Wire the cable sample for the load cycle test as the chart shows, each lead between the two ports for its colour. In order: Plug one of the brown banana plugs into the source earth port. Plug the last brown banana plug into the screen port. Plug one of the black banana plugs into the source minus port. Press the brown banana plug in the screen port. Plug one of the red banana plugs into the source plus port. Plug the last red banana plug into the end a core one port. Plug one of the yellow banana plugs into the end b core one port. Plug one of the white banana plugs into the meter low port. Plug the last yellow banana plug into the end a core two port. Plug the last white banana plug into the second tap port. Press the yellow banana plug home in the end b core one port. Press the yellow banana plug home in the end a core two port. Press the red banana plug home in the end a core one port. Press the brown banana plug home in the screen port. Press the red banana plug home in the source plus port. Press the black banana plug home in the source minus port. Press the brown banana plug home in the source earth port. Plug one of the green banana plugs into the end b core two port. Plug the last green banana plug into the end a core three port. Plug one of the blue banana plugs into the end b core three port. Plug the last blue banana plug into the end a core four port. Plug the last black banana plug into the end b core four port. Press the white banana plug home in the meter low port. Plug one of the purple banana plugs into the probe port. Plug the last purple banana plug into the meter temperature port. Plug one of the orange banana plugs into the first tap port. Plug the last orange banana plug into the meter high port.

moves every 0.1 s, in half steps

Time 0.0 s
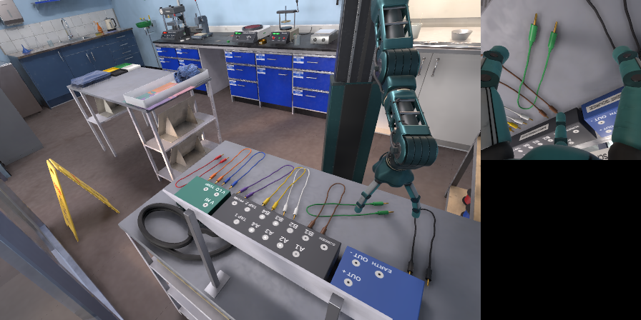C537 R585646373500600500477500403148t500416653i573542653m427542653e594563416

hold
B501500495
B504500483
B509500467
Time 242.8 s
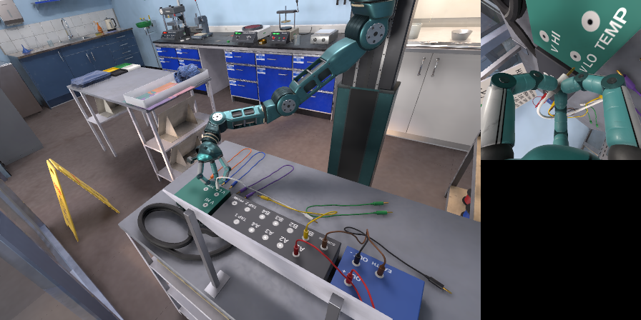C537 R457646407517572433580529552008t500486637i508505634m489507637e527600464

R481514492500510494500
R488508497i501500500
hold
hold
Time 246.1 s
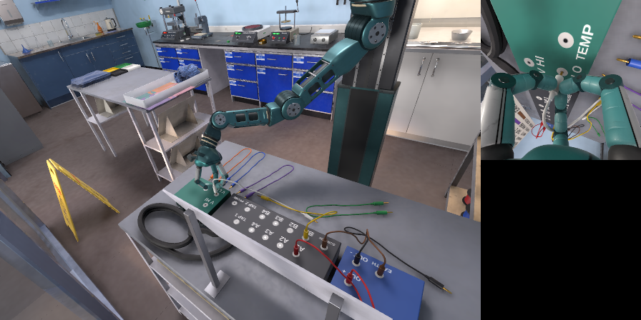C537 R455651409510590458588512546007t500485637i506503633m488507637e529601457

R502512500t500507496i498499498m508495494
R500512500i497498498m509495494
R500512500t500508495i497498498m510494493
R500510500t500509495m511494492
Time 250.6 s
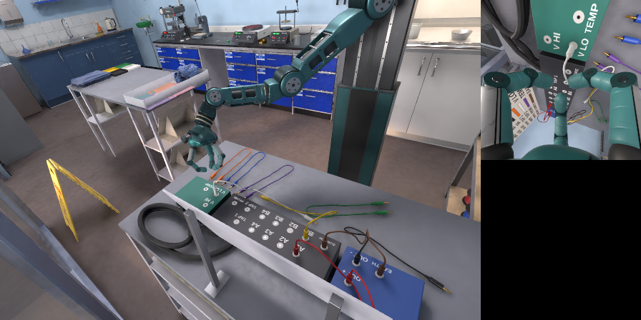C537 R455630409510590458588512547025t500479637i517510636m482510637e528578458

hold
hold
R500498500
hold
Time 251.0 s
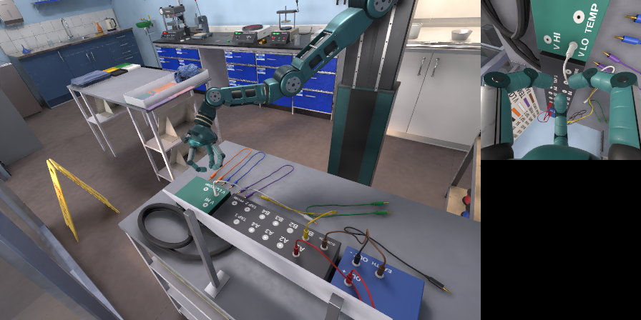C537 R455630409510590458588512547025t500479637i517510636m482510637e528578458

R508500501502496500500
R520500502508492505500
R534502503513488509500
R548508502517482511500
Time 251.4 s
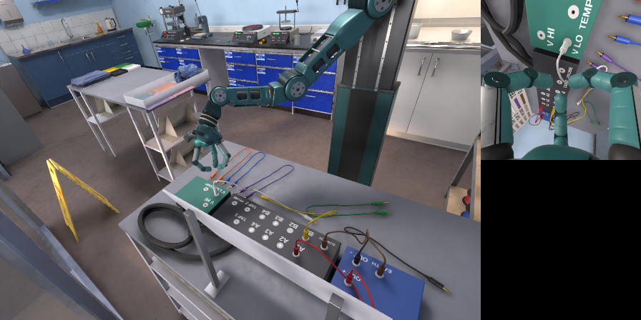C537 R458631410509593464585512552025t500479637i517510636m482510637e532583457

R556512502519478512500
R558514503521478512500
R556516500521478514500
R554518498521476514500
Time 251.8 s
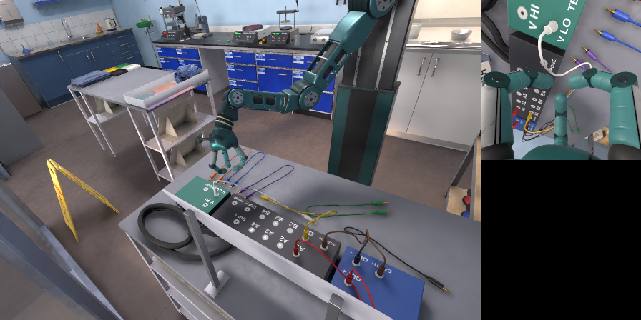C537 R472634411503598481572511568025t500479637i517510636m482510637e542592456

R552522498521476514500
R550524498521478512500
R548526496521478512500
R544528495519478514500
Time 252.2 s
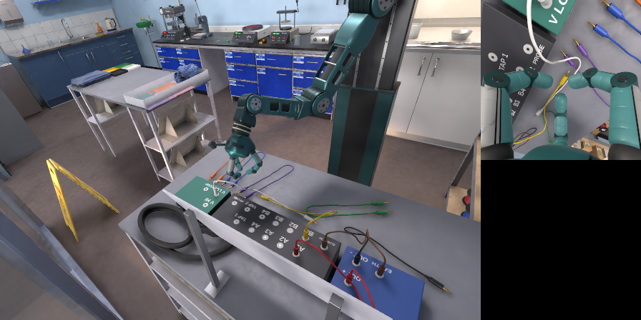C537 R482639410495600497559506581025t500479637i517510636m482510637e552599454

R542530495519478514500
R541530495521478514500
R539530495521478514500
R537532495521478514500
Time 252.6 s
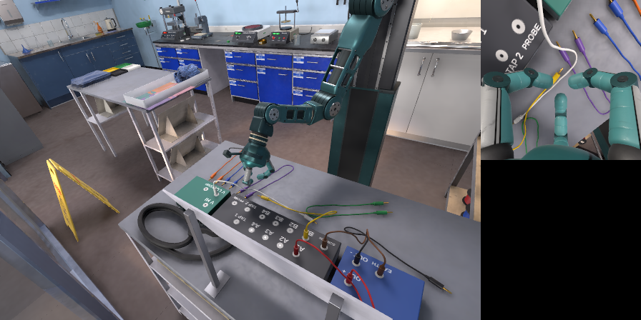C537 R490645410485599508546499589025t500479637i517510636m482510637e561604454

R533532495521478514500
R529534494521478512500
R525534494521478512500
R522534496521478514500
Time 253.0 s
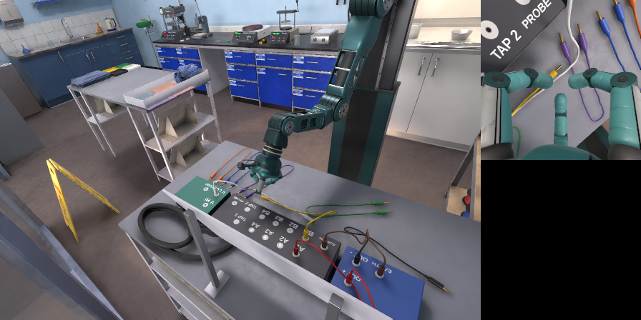C537 R496653409472593522530487595025t500479637i517510636m482510637e568606453

R518534495519478514500
R516534497519478514500
R510532499517480511500
R506526500511486509500
